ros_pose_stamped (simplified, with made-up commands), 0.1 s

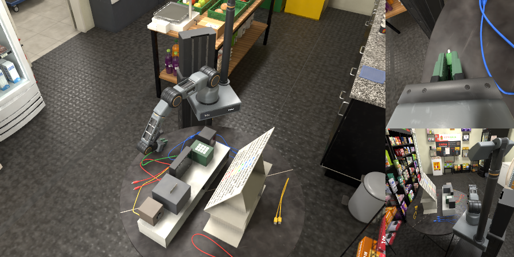R 214 -352 23, -45 75 -49, 86 52 0, 12. Base. Camera 1545 -642 1535, -66 24 -72, 33 94 1
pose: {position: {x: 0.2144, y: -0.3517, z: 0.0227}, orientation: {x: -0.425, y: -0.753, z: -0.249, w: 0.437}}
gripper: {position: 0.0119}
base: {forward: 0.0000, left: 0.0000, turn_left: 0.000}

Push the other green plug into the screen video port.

pose: {position: {x: 0.2144, y: -0.3518, z: 0.0296}, orientation: {x: -0.425, y: -0.753, z: -0.249, w: 0.437}}
gripper: {position: 0.0000}
base: {forward: -0.0001, left: 0.0000, turn_left: 0.000}
